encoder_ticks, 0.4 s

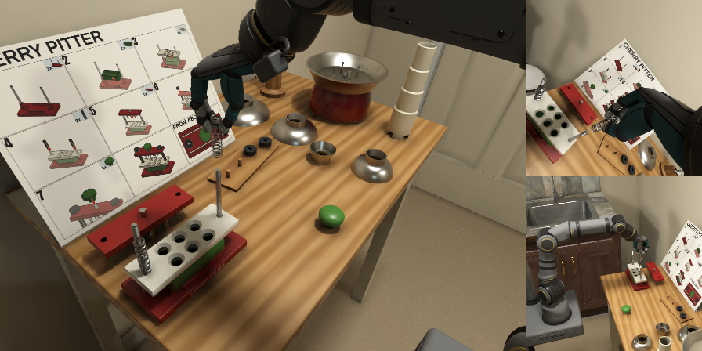R joints 53 -2 49 91 13 51 -16, 509 18 223, 5 2 -100, 99 15 5, 5, tips 12 30 104, 20 48 105, 5 47 105. Torso joints 388. Base. Camera 230 303 456, 45 -64 -62, -79 -61 5
2648,2022,2604,3089,2190,2632,1865,5,12,30,104,20,48,105,5,47,105,388,0,0,2048

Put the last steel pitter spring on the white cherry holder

2647,2016,2598,3119,2208,2606,1851,0,11,41,100,19,41,102,4,41,101,388,0,0,2048
